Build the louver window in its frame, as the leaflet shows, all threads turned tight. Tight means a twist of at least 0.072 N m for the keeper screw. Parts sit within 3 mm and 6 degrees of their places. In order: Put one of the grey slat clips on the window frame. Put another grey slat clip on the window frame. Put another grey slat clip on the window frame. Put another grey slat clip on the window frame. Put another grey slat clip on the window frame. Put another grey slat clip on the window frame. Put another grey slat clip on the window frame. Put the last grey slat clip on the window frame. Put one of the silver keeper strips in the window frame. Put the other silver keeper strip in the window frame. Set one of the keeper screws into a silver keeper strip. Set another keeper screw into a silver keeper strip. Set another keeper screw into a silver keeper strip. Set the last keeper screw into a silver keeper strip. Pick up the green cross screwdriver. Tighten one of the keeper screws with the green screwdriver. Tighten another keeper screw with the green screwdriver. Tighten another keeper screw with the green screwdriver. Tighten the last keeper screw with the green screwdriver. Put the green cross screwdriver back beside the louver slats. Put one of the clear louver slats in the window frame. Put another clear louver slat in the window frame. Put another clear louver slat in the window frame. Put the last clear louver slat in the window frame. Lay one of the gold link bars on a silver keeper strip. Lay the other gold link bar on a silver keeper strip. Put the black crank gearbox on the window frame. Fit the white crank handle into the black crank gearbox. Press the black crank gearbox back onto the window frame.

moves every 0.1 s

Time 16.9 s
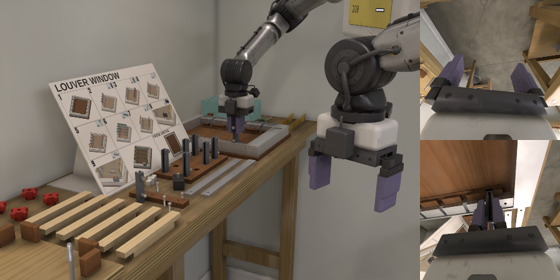C516 R516598605501600501588500453014e560512660 L546567409500600500566500425094e603485363

R500506499
R501505499
R500505499
hold
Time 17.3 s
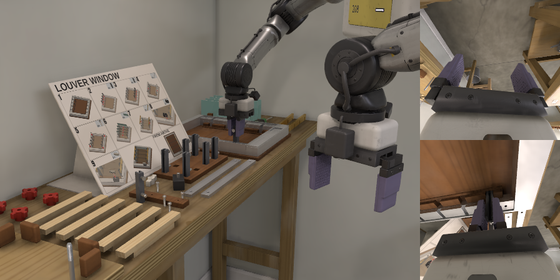C516 R516600605501600500588500453014e560513659 L546567409500600500566500425094e603485363

R500500500
R500500499
hold
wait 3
R500500499499500500520
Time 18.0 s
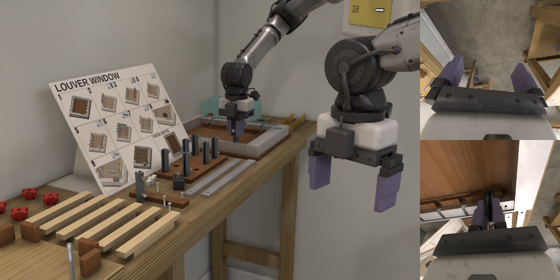C516 R516600605501600501588500453014e560513659 L546567409500600500566500425094e603485363

hold
hold
hold
hold
